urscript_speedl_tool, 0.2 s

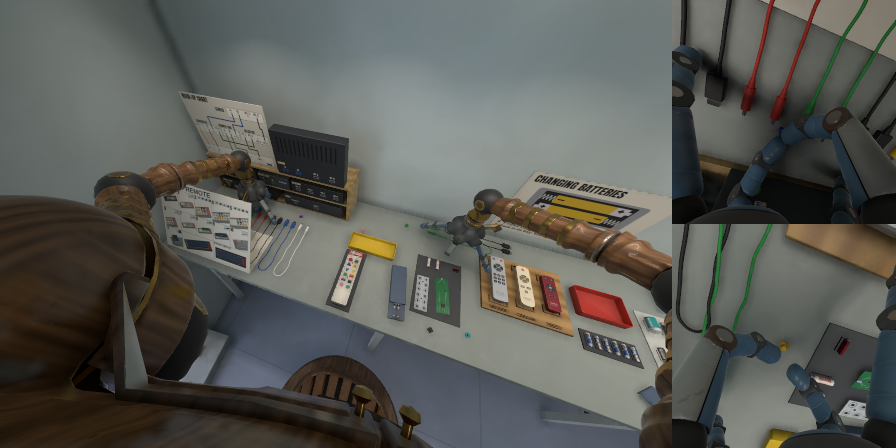R 482 799 496, -1 100 0, -72 0 -69, 17, tips 0 -19 163, 144 0 159, 0 18 163, -146 0 158. L -379 825 743, 0 100 0, -71 0 -71, 1, tips 0 10 163, 125 0 172, 0 -11 163, -127 0 172. Base. Head 20 52. Camera 838, 0 79 62, 100 0 0

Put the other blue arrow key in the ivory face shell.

speedl(in_tool([0.000, 0.000, 0.000, 0.00, 0.00, 0.00]), a=5) # right
rq_move(233) # right
set_thumb([0.000, 0.000, 0.000]) # right
set_index([0.000, 0.000, 0.000]) # right
set_middle([0.000, 0.000, 0.000]) # right
set_ring([0.000, 0.000, 0.000]) # right
speedl(in_tool([0.001, 0.001, -0.030, 0.00, 0.00, 0.00]), a=5) # left
rq_move(255) # left
set_thumb([0.000, 0.000, 0.000]) # left
set_index([-0.005, 0.000, 0.003]) # left
set_middle([0.000, 0.000, 0.000]) # left
set_ring([-0.005, 0.000, -0.001]) # left
set_base([0.000, 0.000, 0.00])
set_head([0.00, 0.00])
